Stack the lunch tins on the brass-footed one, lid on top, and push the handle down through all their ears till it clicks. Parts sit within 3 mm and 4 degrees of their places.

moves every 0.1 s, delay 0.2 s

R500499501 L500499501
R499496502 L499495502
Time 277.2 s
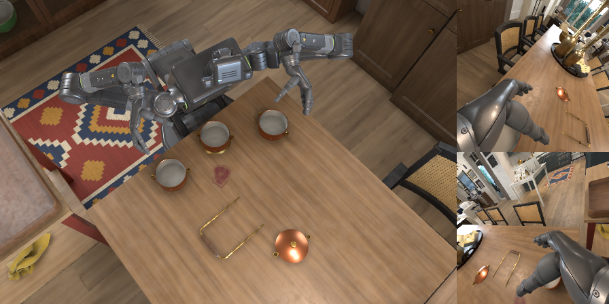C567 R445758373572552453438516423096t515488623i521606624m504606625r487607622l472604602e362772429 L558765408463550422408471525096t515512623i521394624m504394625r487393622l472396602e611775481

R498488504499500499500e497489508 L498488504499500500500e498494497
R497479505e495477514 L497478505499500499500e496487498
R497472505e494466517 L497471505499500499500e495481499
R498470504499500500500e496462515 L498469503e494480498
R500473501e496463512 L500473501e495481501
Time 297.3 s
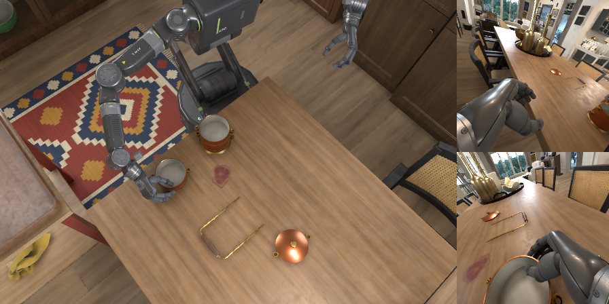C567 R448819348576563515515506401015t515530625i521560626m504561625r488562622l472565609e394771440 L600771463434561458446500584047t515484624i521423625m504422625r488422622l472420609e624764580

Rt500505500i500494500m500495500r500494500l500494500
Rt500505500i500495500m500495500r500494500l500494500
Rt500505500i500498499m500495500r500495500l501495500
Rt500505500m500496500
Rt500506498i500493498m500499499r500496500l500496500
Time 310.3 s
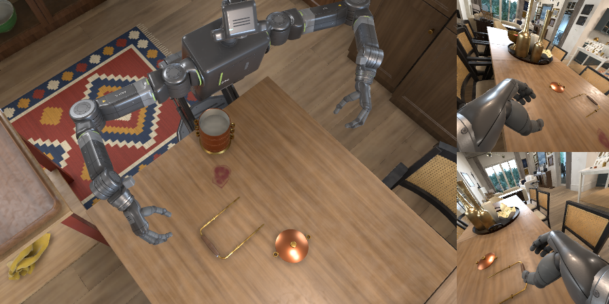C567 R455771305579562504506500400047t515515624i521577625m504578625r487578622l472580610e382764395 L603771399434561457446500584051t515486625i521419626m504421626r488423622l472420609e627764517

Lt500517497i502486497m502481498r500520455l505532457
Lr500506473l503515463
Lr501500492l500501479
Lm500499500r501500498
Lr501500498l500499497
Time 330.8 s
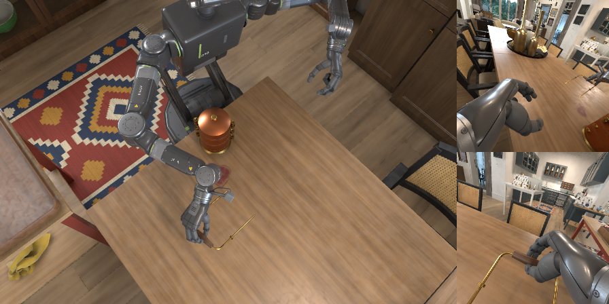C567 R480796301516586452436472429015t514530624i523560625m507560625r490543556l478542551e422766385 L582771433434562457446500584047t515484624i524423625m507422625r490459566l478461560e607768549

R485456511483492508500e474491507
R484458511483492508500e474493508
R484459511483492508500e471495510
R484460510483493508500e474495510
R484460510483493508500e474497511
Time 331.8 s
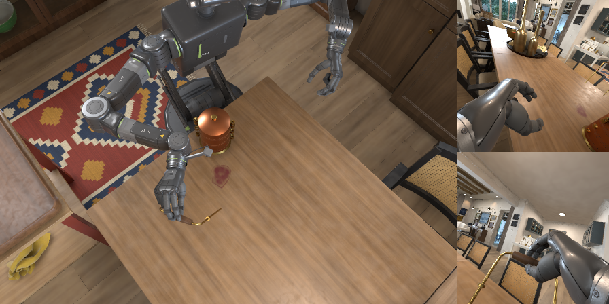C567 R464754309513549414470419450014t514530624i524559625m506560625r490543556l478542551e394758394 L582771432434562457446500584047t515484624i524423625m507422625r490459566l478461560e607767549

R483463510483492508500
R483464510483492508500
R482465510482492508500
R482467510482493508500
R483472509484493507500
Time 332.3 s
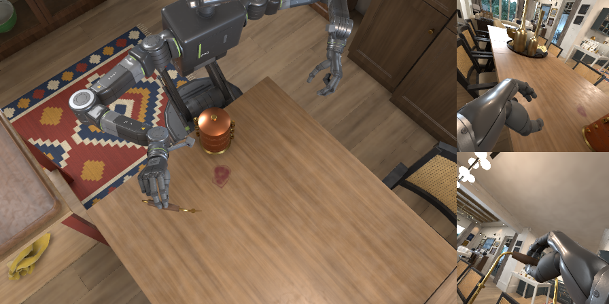C567 R456736313520525405489404473014t514530624i524559625m506560625r490543556l478542551e382760403 L582771432434562457446500584047t515484624i524423625m507422625r490459566l478461560e607767549

R485477507487494506500
R489486506490495505500
R493493505493497503500
hold
hold
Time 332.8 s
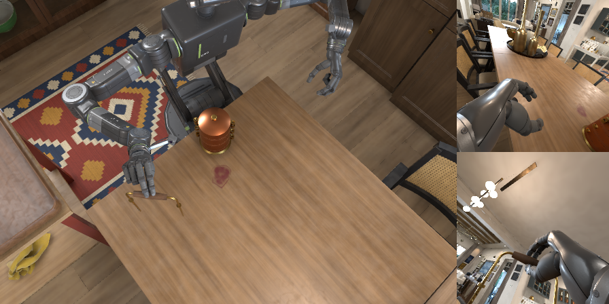C567 R450725317528506404502400495014t514530624i524560625m506560625r490543556l478542551e374762410 L582771432434562457446500584047t515484624i524423625m507422625r490459566l478461560e607767549

R500498501499500500500
Rt504525491i498489496m499490496
hold
hold
hold
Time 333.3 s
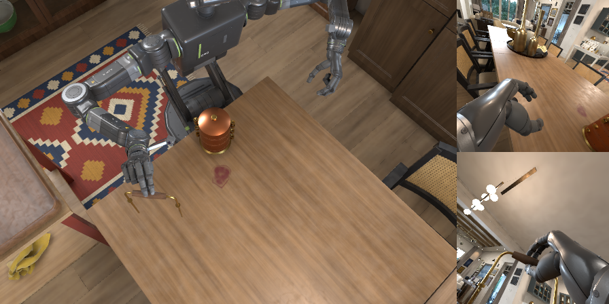C567 R449724317528504404502400497014t515530624i524560625m506560625r490543556l478542551e373762411 L582771432434562457446500584047t515484624i524423625m507422625r490459566l478461560e607767549

hold
R500498502
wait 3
B499502500
B495508500
B490516500
B484525500
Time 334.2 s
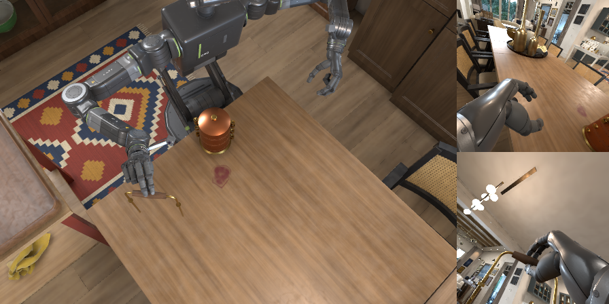C567 R449725317528504404502400497014t515530624i524560625m506560625r490543556l478542551e373762411 L582771432434562458446500584047t515484624i524423625m507422625r490459566l478461560e607767549

B479533500
B474540500
B470545500
B467550500
R500499501 B464555500
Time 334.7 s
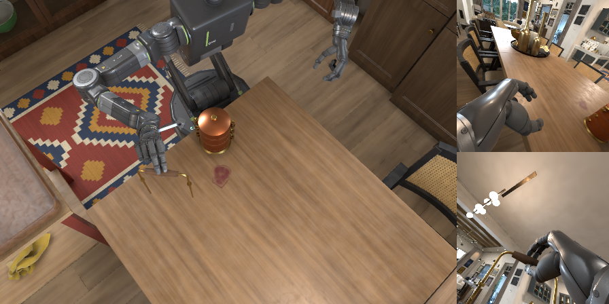C567 R458724336528503404502400497014t515530624i524560625m506560625r490543556l478542551e380762426 L590771451434562457446500584047t515484624i524423625m507422625r490459566l478461560e614767565

L501499502 B463557500
B462558500
B462558500
B463558500
B465554501
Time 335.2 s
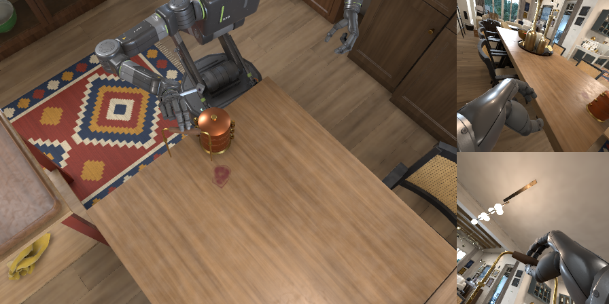C567 R471724365528503404502400497014t515530624i524560625m506560625r490543556l478542551e394762457 L603771480434562457446500584047t515484624i524423625m507422625r490459566l478461560e628767596

B467550501
B470545500
B475538499
B480532500
Rt503525490i498488495m500491496 B485524500
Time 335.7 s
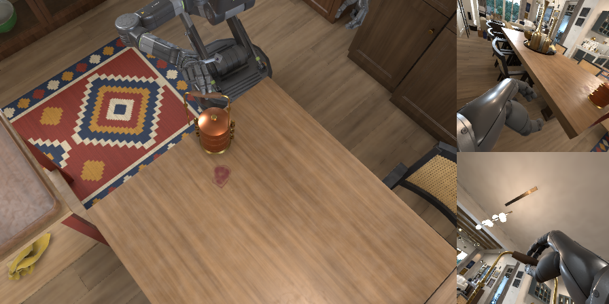C567 R486724397528503404503400497014t515530624i524560625m506560625r490543556l478542551e408762488 L618771513434561457446500584047t515484624i524423625m507422625r490459566l478461560e641767626

B490516500
hold
hold
L498499498501500500500
hold
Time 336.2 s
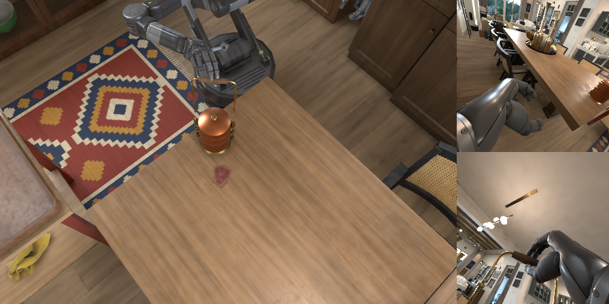C567 R490724407528503404503400497014t515530624i524559625m506560625r490543556l478542551e414762500 L623771523434561457446500584047t515484624i524423625m507422625r490459566l478461560e647767638

hold
hold
hold
hold
hold
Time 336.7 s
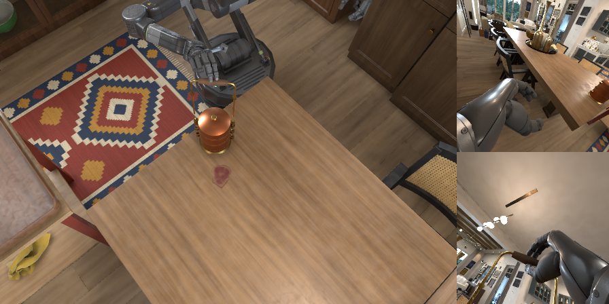C567 R490724407528504404502400497014t515530624i524559625m506560625r490543556l478542551e414762500 L622771522434562458446500584047t515484624i524423625m507422625r490459566l478461560e647767638

Rl501498502
hold
hold
Rl501498502
hold
Rl502499501
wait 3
R500499502
R499501501
R499503501
R499504501
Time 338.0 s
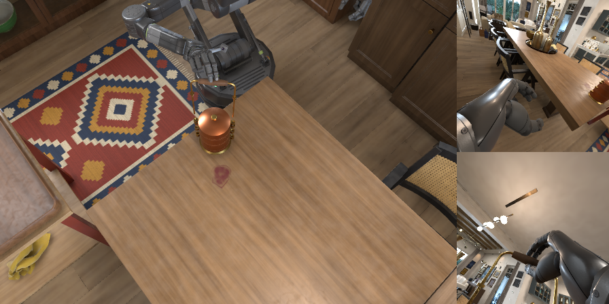C567 R490724406528504404502400497014t515530624i524559625m506560625r490543556l480538554e414762500 L622771522434562458446500584047t515484624i524423625m507422625r490459566l478461560e647767638

R499505501501500499500
R499505501
R499504501
R500504501
R500504501
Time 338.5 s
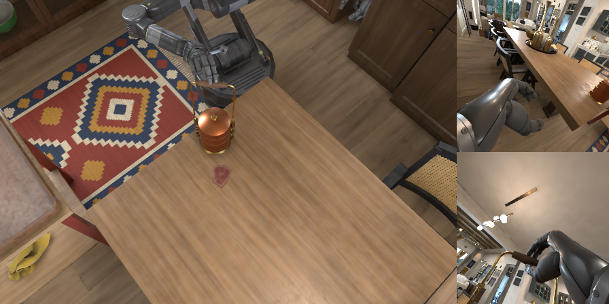C567 R489727406528504404501400496014t515530624i524559625m506560625r490543556l480538554e413763500 L622771522434562458446500584047t515484624i524423625m507422625r490459566l478461560e647767638

R500504501501500499500
R499504501
R499504501
R499504501
R499503502
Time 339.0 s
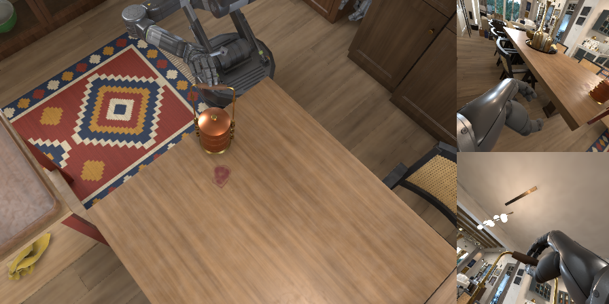C567 R489730406528505404501400495014t515530624i524559625m506560625r490543556l480538554e413763500 L622771522434562458446500584047t515484624i524423625m507422625r490459566l478461560e647767638

R499504502
R500504501
R500504501
R500504501
R500504501
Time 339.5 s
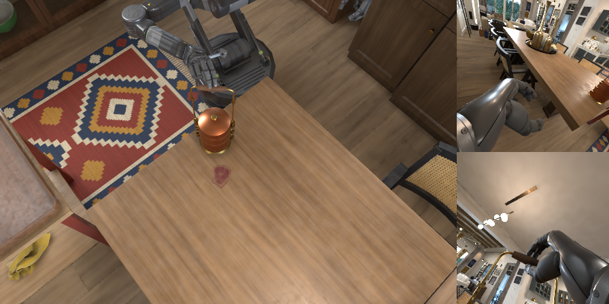C567 R489733406528505404501400495014t515530624i524559625m506560625r490543556l480538554e413764501 L622771522434562458446500584047t515484624i524423625m507422625r490459566l478461560e647767638

R500504501500500499500
R499504501
R500504502
R500502502
R500500501
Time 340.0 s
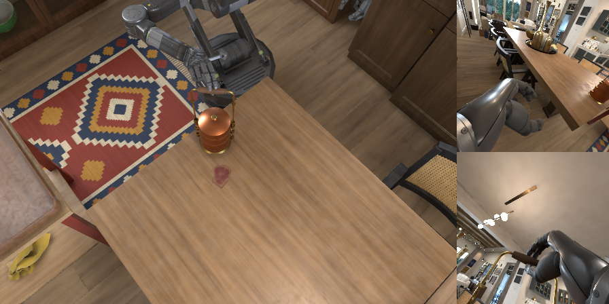C567 R489736406529505404500400495014t515530624i524559625m506560625r490543556l480538554e413764501 L622771522434562458446500584047t515484624i524423625m507422625r490459566l478461560e647767638

hold
hold
hold
R500508502
R500518502
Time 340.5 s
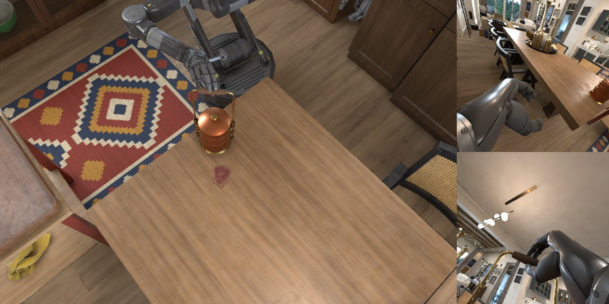C567 R489737406529505404500400495014t515530624i524559625m506560625r490543556l480538554e413764501 L622771522434562458446500584047t515484624i524423625m507422625r490459566l478461560e647767638

R499526501
R499529501
R499531501
R500531501
R500531501
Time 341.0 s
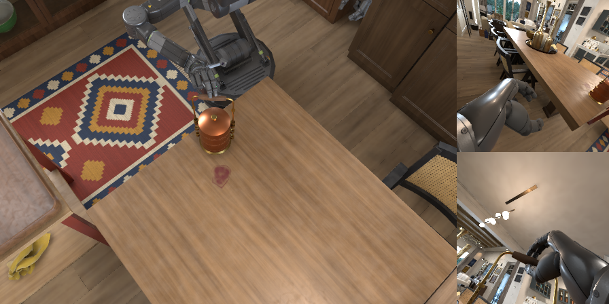C567 R489748406529505404500400495014t515530624i524559625m506560625r490543556l480538554e412765501 L622771522434562458446499584047t515484624i524423625m507422625r490459566l478461560e647767638

R500530501501500501500
R499527501
R499523501
R499516501
R500510501
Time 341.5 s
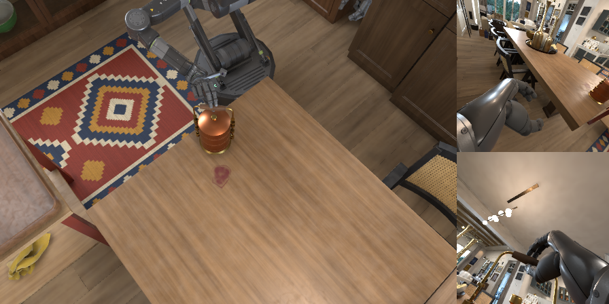C567 R488763406528506404501400494014t515530624i524560625m506560625r490543556l480538554e414767500 L622771522434562458446500584047t515484624i524423625m507422625r490459566l478461560e647767638

R500506501
R500505501
R500505501
hold
hold
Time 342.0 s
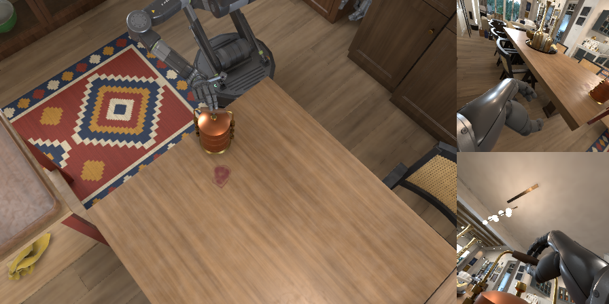C567 R489767406528505404500400495014t515532623i524561625m506562626r490543556l480538554e415768499 L622771522434562458446500584047t515484624i524423625m507422625r490459566l478461560e647767638

hold
R499499502
R499496502
R499495502
hold
hold
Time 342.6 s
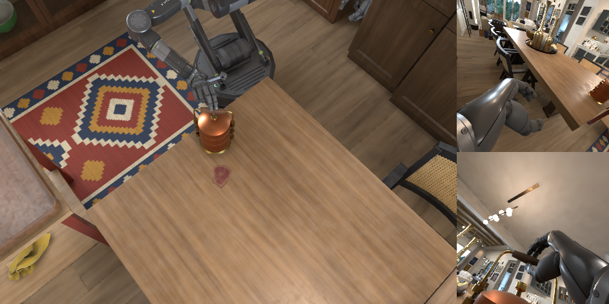C567 R489767406528506404501400494014t515532623i524561625m506562626r490543556l480538554e414768499 L622771522434562458446499584047t515484624i524423625m507422625r490459566l478461560e647767638

hold
R500491502499501500500
R500486502499501499500
R500482502
R499481503t503523492l499499501
R500491503i498492496m500494497
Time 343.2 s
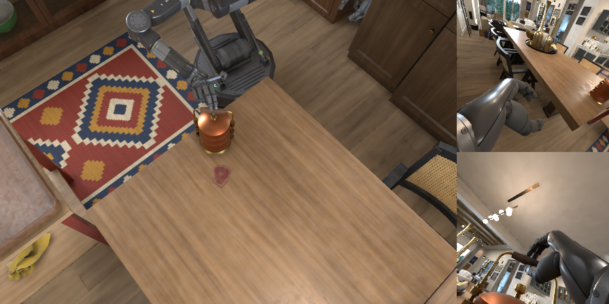C567 R489766406528506404501400494015t515529624i524558624m506559625r490543556l480538554e414768499 L622771521434562458446499584047t515484624i524423625m507422625r490459566l478461560e647767638

R500503502i498492497
R500507501i499494498m500496498
R500506501499500500500i499495498
R501502503
R501504503e503497496
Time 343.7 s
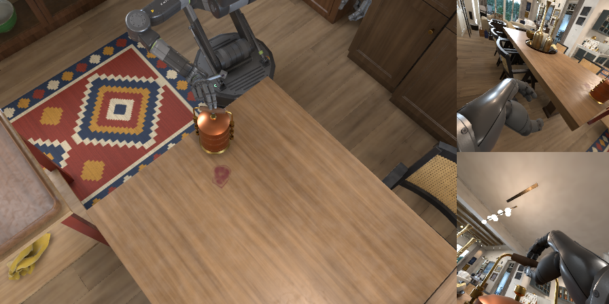C567 R488765406528506404500400494015t514526624i523555623m507557624r490543556l478537554e414768499 L622771521434562458446500584047t515484624i524423625m507422625r490459566l478461560e647767638

R500505501e504497496
R500506500e503500497
hold
Rt503520493i498491497m499492497
Rm499491496
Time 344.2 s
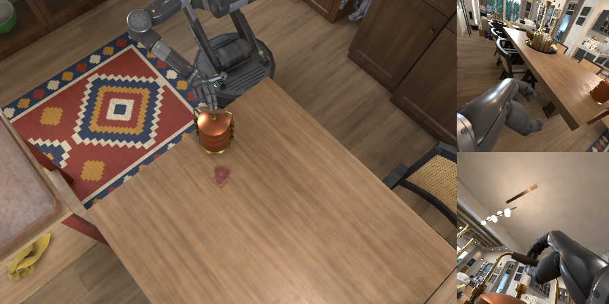C567 R488767406528504404499400496014t515530624i524558624m507560625r490543556l478537554e415767498 L622771522434562458446500584047t515484624i524423625m507422625r490459566l478461560e647767638

hold
Ri498489496
R500504500
R500505500
R500506500
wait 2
R500507500
R500508500
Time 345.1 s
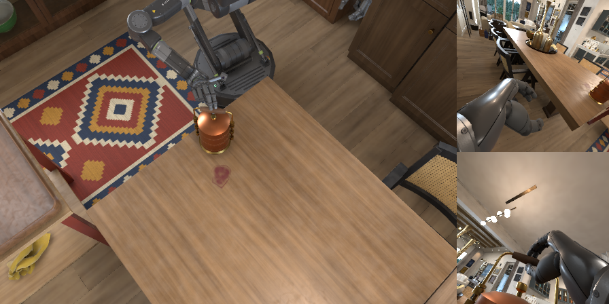C567 R488767406528503404499400497014t514531623i523560624m507561625r490543556l478537554e415768498 L622771522434562458446500584047t515484624i524423625m507422625r490459566l478461560e647767638

hold
hold
R500507499
hold
hold
R500508499
R500510499
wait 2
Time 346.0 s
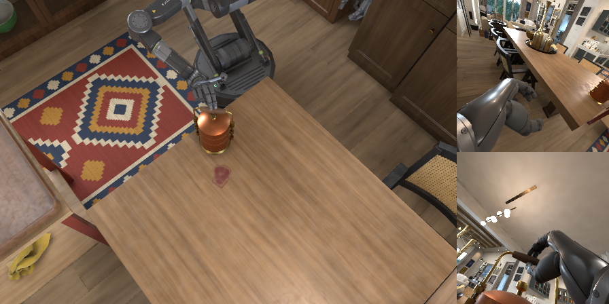C567 R488768407528503404499400497014t515534623i523561625m507563626r490543556l478537554e415768498 L622771522434562458446500584047t515484624i524423625m507422625r490459566l478461560e647767638

hold
R500510499
R500511499
hold
hold
hold
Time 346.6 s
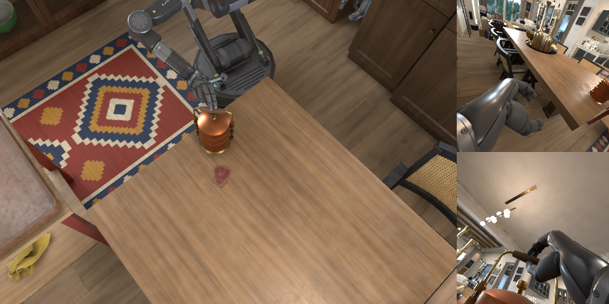C567 R488768407528502404499400497013t516536622i523563625m507565627r490543556l478537554e416768498 L622771522434562458446500584047t515484624i524423625m507422625r490459566l478461560e647767638

R500508498
R500505498
R500502498
R500500498
R500500498
R500501499
hold
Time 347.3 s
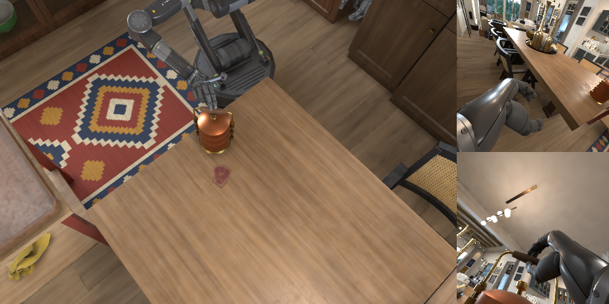C567 R488768407528503404499400496013t516535622i523562625m507564626r490543556l478537554e415768498 L622771522434562458446500584047t515484624i524423625m507422625r490459566l478461560e647767638

hold
R500496498
R501490498
R501485498501500500500
R500484500i499491496m500492496
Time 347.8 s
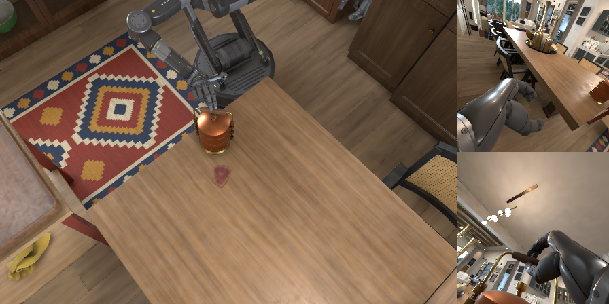C567 R488767406528505404500400495013t516532623i523559625m507562626r490543556l478537554e415768498 L622771522434562458446500584047t515484624i524423625m507422625r490459566l478461560e647767638

R500492502500500500500t503521492i500498499m500496498
R500502503t503522492i500502501m500499499
R500508503t502523492
R500506502t502523492i499495498m500499500
R500508500t501513495i499495498m499495498
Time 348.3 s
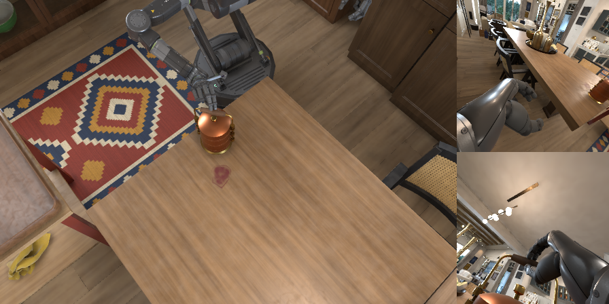C567 R489765405528506404500400494007t516533622i522553622m507558624r490543556l478537554e414768499 L622771522434562458446500584047t515484624i524423625m507422625r490459566l478461560e647767638

R500510499 L500500500
R500514498
R500515497
hold
Rm500492497
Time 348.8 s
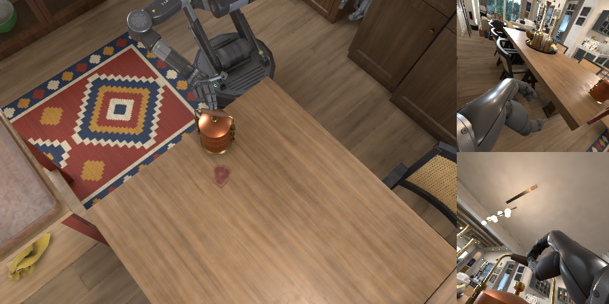C567 R489767407528504404499400496000t517545618i522554623m506561625r490543556l478537554e415768498 L622771522434562458446500584047t515484624i524423625m507422625r490459566l478461560e647767638

R499510497
hold
hold
R500500499500500500500
Rm499492497
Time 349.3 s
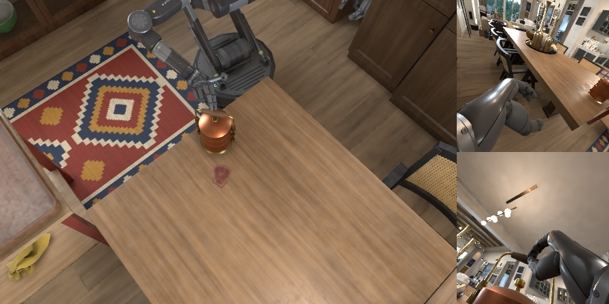C567 R489768406528503404499400496000t517545618i522554623m507564626r490543556l478537554e415768498 L622771522434562458446500584047t515484624i524423625m507422625r490459566l478461560e647767638

Rm499494498
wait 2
R499504500t500499501i501503501m500503501r500498505l501501503
R499504501t498480506i502514503m500510501r500497510
R500504503t498474506i502519502m499518501
R500503504t498473504l500500501
